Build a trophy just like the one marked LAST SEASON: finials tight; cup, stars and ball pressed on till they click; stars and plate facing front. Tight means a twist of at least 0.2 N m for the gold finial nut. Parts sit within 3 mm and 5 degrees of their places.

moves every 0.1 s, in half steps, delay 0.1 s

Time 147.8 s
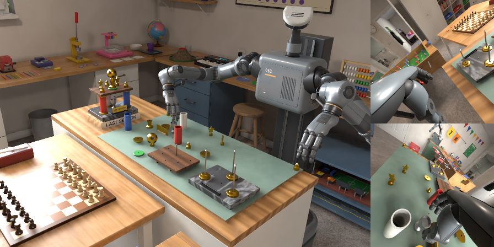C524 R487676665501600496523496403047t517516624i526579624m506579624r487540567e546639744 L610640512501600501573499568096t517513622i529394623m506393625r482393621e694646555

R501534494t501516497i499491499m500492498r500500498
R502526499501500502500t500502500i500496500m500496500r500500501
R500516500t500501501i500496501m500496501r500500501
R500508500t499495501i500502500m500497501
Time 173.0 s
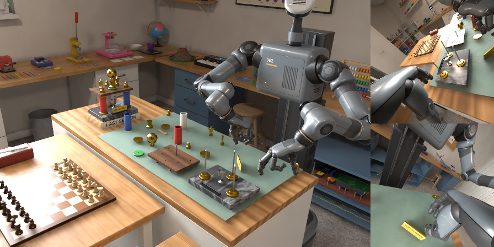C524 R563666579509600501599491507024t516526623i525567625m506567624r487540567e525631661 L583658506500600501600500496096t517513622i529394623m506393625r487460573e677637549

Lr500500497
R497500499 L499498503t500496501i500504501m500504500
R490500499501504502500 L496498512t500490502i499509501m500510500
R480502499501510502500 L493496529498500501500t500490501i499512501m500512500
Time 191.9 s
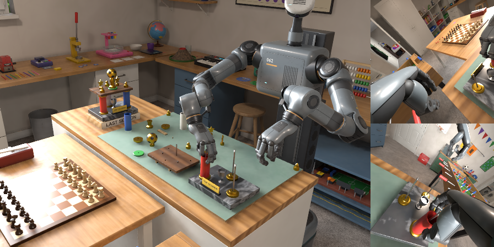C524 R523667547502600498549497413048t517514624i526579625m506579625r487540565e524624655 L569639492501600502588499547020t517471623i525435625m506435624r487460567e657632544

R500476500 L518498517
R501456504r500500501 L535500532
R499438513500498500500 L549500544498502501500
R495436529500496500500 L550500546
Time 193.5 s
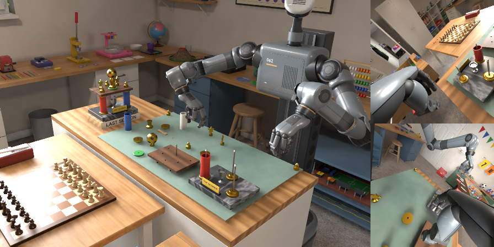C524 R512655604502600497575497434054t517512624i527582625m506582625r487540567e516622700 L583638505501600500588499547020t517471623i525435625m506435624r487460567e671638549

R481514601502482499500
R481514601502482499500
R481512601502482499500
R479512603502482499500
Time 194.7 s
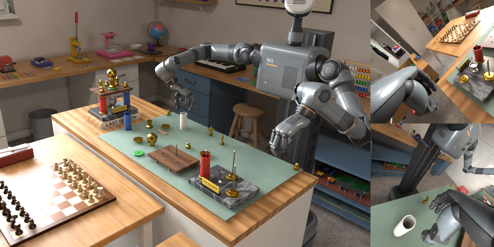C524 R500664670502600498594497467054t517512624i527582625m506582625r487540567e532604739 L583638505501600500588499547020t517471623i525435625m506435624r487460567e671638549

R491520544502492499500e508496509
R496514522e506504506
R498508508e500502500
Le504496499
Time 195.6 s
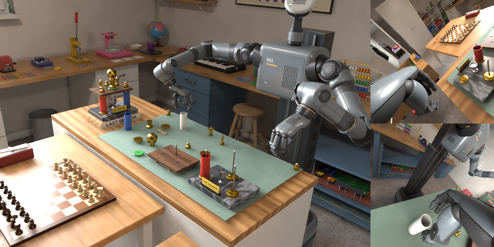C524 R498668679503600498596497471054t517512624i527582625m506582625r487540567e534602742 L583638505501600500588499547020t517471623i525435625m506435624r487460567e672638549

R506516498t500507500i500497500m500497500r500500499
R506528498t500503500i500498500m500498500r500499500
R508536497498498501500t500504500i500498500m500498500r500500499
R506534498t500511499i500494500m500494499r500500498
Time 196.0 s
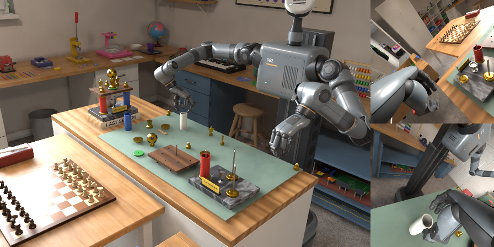C524 R500672678503600499596497472048t517516624i527580625m506580625r487540566e534605741 L583638505501600500588499547020t517471623i525435625m506435624r487460567e672638549

R503526501t500502500i500495500m500495500r500500501
R500516500t500503500i500495500m500495500r500500501
Rt500502500i500495500m500496500
R500502500i500495500m500495500
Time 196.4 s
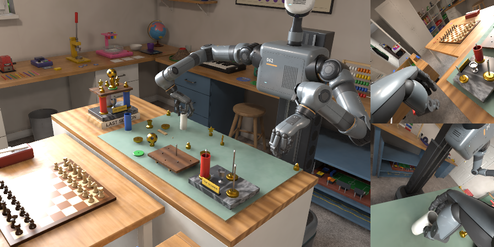C524 R500677678502600498596497472037t517521623i526574625m506574624r487540567e535607741 L583638505501600500588499547020t517471623i525435625m506435624r487460567e672638549

Rt500503500i500495500m500496500
Rt500498500i500501500m500499500
Rt500507499i500497499m500498499r500500499
Rt501515497i500493499m500495499r500500497
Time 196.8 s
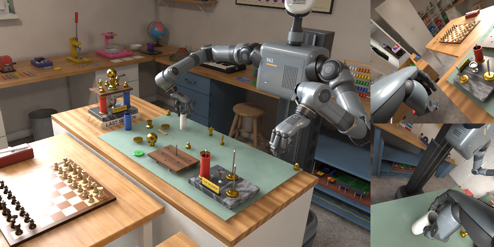C524 R500678678502600498596497472034t517521624i526571625m506571624r487540566e535608741 L583638505501600500588499547020t517471623i525435625m506435624r487460567e672638549

Rt501521495i499490498m500493498
R500498500t502519496m500492498r500500497
R500496500t502519495i499489497m500490497r500500497
R502490499r500500497
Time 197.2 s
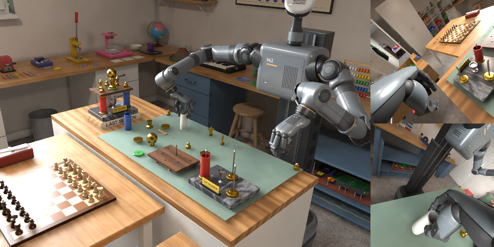C524 R500677678502600498596497472031t516524623i526571625m506571624r487540563e535607741 L583638505501600500588499547020t517471623i525435625m506435624r487460567e672638549

R504480492500502500500r500500497
R507470481500504500500
R515466461500506500500r500501497
R523466441500510500500
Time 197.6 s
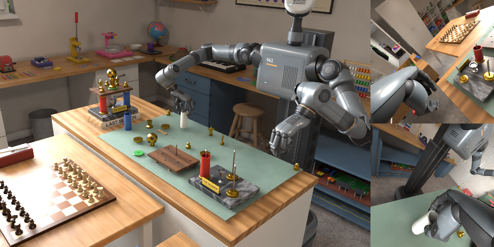C524 R501673676502600498596497471030t516524623i526570624m506570624r487540560e534606741 L583638505501600500588499547020t517471623i525435625m506435624r487460567e672638549

R530466422500514500500
R536468409499516498500t503519495r500501499
R537470404499516498500
R537472404500516500500
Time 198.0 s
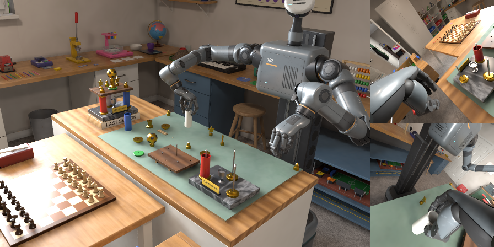C524 R507666660502600498592497462030t516523623i526570624m506570624r487541557e531608738 L583638505501600500588499547020t517471623i525435625m506435624r487460567e672638549

R538472405498516501500
R538470402497518499500e474520457
R538470402497518499500e472520451
R537470404497516499500e473522446
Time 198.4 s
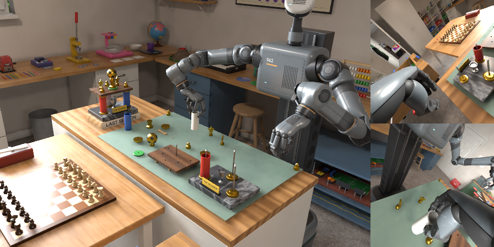C524 R515659638502600498587497451030t517523623i526570624m506570624r487542557e525613729 L583638505501600500588499547020t517471623i525435625m506435624r487460567e672638549

R537472404498516501500
R537472404498518501500
R538470402497518499500
R538470402497518499500
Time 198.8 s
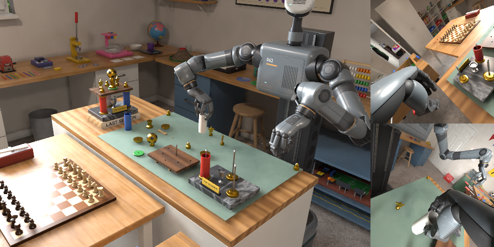C524 R524653617502600498580497440030t517523623i526570624m506570624r487542557e519617715 L583638505501600500588499547020t517471623i525435625m506435624r487460567e672638549

R537472404498518501500
R536472402498516501500
R536470402497516499500
R538470402497518499500
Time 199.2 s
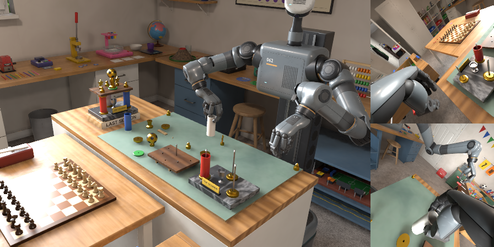C524 R532646595502600498572497431030t517523623i526570624m506570624r487542557e515620697 L583638505501600500588499547020t517471623i525435625m506435624r487460567e672638549

R538472402498518501500
R537472404498516501500
R537470404498516501500
R537472404498518501500
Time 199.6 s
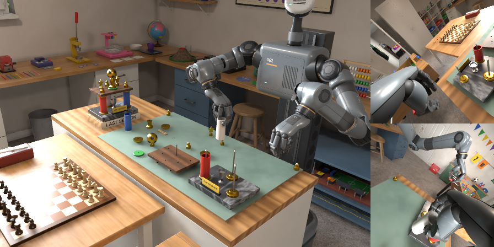C524 R541640574502600498563497422030t517523623i526570624m506570624r487542557e515619677 L583638505501600500588499547020t517471623i525435625m506435624r487460567e672638549

R536476406497518499500
R533482413496516501500
R526492430497512502500
R517498450498508501500
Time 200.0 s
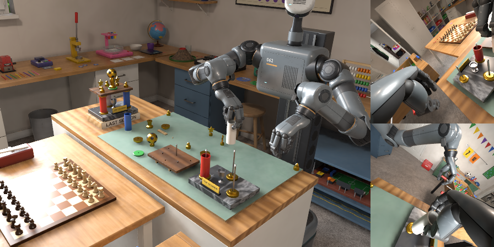C524 R550634551501600497552497415030t517523623i526570624m506570624r487542557e520615655 L583638505501600500588499547020t517471623i525435625m506435624r487460567e672638549

R508502473
R502504489498502501500
R499502498498502501500
hold
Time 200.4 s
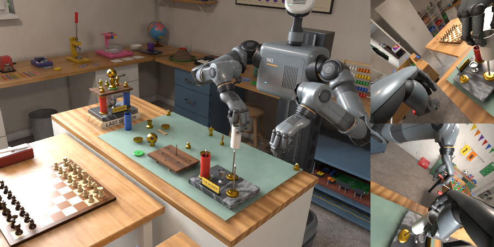C524 R551635546500600497549497413030t517523623i526570624m506570624r487542557e521614652 L583638505501600500588499547020t517471623i525435625m506435624r487460567e672638549

hold
hold
hold
R500510500
R501522502
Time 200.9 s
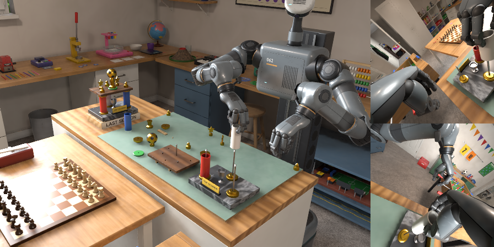C524 R551635546500600496549497413030t517523623i526570624m506570624r487542557e521614652 L583638505501600500588499547020t517471623i525435625m506435624r487460567e672638549

R499544503498500501500
R498562501
R500570500e503526515
R501574502
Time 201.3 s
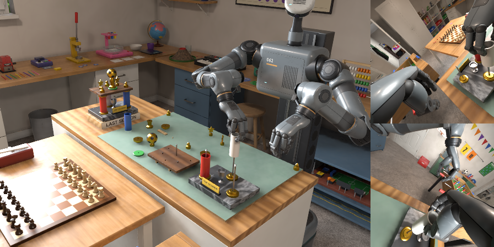C524 R551646546500600496549496413030t517523623i526570624m506570624r487542557e522619654 L583638505501600500588499547020t517471623i525435625m506435624r487460567e672638549

R501574502
R500570500
R500558500
R500544500
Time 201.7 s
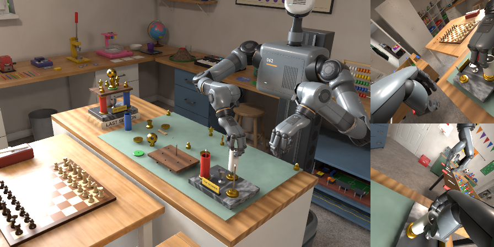C524 R551661546500600496549496413030t517523623i526570624m506570624r487542557e524625656 L583638505501600500588499547020t517471623i525435625m506435624r487460567e672638549

R500528500
R501516502
R501510502
hold
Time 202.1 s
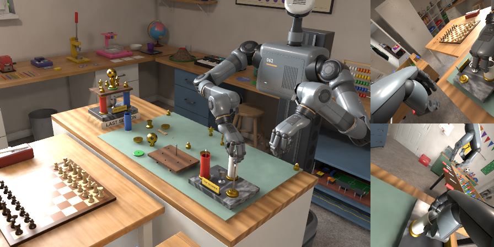C524 R551667546500600496549496413030t517523623i526570624m506570624r487542557e525628657 L583638505501600500588499547020t517471623i525435625m506435624r487460567e672638549

R500502500
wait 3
R500502500t501510498i500495499m500495498
Rt500499500i500499500m500499500
Ri500501500m500501500
R500498500t500499500i500502500m500502500
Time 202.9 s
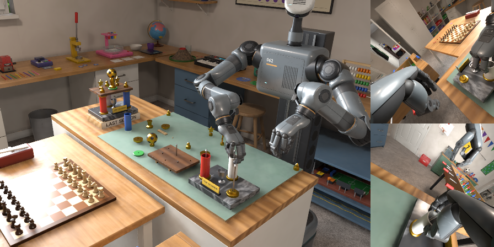C524 R551668546500600495549496413032t517522623i526571624m506570624r487542557e525628657 L583638505501600500588499547020t517471623i525435625m506435624r487460567e672638549

Rt500499500i500503500m500503500
R500496500t500498500i500503500m500503500
Rt500494500i501506500m500506500r500499504
Rr500499505
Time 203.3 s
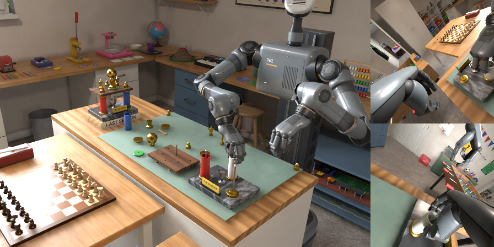C524 R551667546500600496549496413037t517520624i526574625m506574624r487542557e525628657 L583639505501600500588499547020t517471623i525435625m506435624r487460567e672638549

Rm500504500r500499505
Rr500499505
R498498501t500498500i500502500m500502500r500499504
R500490500t500496500i500503500m500503500r500500503
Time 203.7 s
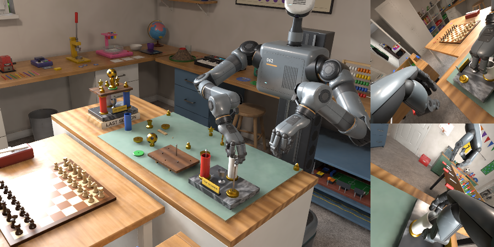C524 R551667546500600496549496413047t517515624i526579625m506579624r487540563e525628657 L583638505501600500588499547020t517471623i525435625m506435624r487460567e672638549

R501476502r500500502
R496454505t500498500
R489438509500504500500i500501500
R477436523500508500500
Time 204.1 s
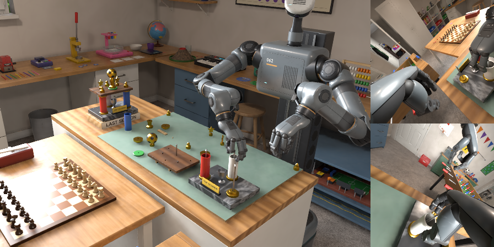C524 R551660547500600495549496413053t517512624i527581625m506582624r487540567e523625658 L583638505501600500588499547020t517471623i525435625m506435624r487460567e672638549

R463446539499512498500
R444468556501516497500
R433488569502520499500
R427500575502522499500
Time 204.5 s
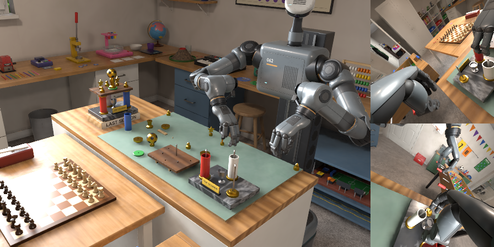C524 R543651555500600495541495409054t517512624i527582625m506582624r487540567e519623666 L583638505501600500588499547020t517471623i525435625m506435624r487460567e672638549

R426506576502522499500
R426510576503522501500e487492585
R424510574501522502500
R424508574500522500500
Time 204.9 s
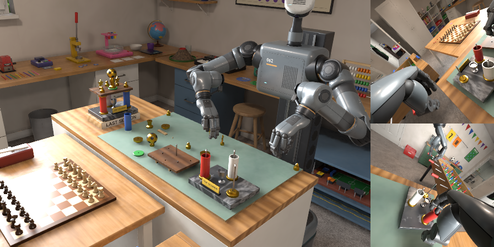C524 R526652571500600496525496403054t517512624i527582625m506582624r487540567e516623685 L583638505501600500588499547020t517471623i525435625m506435624r487460567e672638549

R426510576502522499500
R426510576502524499500
R424508577502524499500
R426508576500522500500
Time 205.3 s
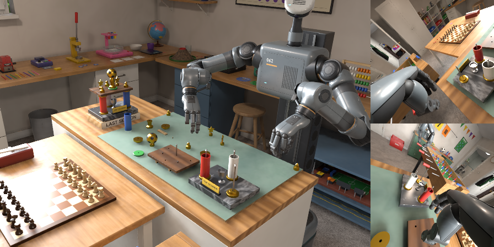C524 R509654588499600496507496400054t517512624i527582625m506582624r487540567e516621703 L583638505501600500588499547020t517471623i525435625m506435624r487460567e672638549

R424510574500522500500
R424510574502522499500
R426510576503522501500
R426510576501524502500
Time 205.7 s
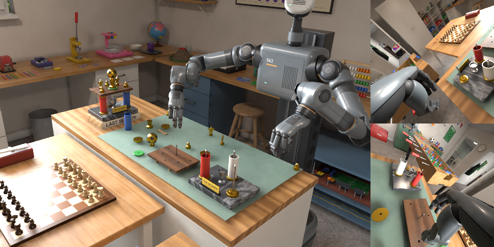C524 R492656605500600496490496401054t517512624i527582625m506582624r487540567e520616717 L583638505501600500588499547020t517471623i525435625m506435624r487460567e672638549

R424510577500524500500
R424508577502522499500
R426508576502522499500
R426510573500524500500e513474527
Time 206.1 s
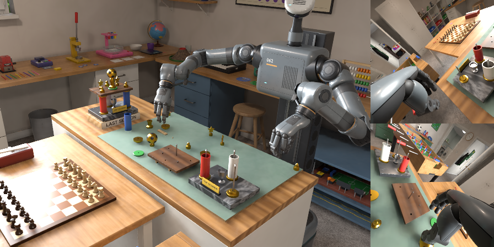C524 R475658623499600496472496404054t517512624i527582625m506582624r487540567e524610727 L583638505501600500588499547020t517471623i525435625m506435624r487460567e672638549

R424510574500524500500
R424508577500522500500
R426510576500522500500
R426508576501524502500
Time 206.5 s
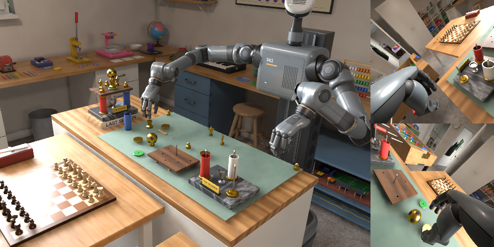C524 R459660639499600496455496411054t517512624i527582625m506582624r487540567e526606732 L583638505501600500588499547020t517471623i525435625m506435624r487460567e672638549

R426510576503524501500
R423508575500522500500
R424510574500522500500
R431512570500522500500
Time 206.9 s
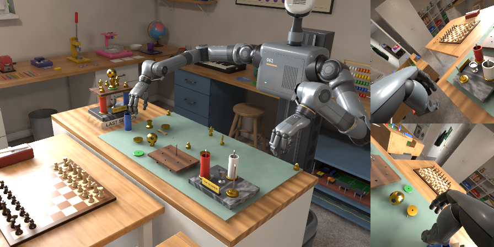C524 R442663656499600497440497420054t517512624i527582625m506582624r487540567e526606732 L583638505501600500588499547020t517471623i525435625m506435624r487460567e672638549

R438516563501520502500
R453518548501514502500
R469516533503510501500
R484512515
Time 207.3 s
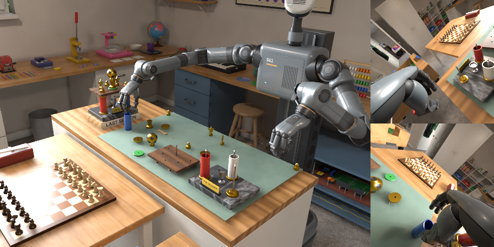C524 R428667671499600497429497430054t517512624i527582625m506582624r487540567e524610728 L583638505501600500588499547020t517471623i525435625m506435624r487460567e672638549

R494506506500502500500
hold
R500502500
hold
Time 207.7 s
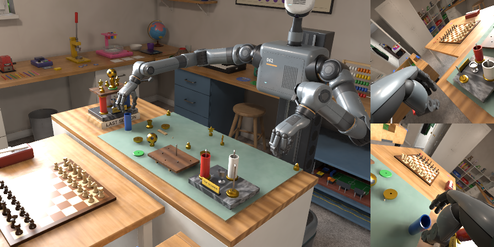C524 R426668672499600497428498431054t517512624i527582625m506582624r487540567e524611728 L583638505501600500588499547020t517471623i525435625m506435624r487460567e672638549

hold
hold
R499506498t500501500
R498516497501500502500t500507500i500497500m500497500r500500499
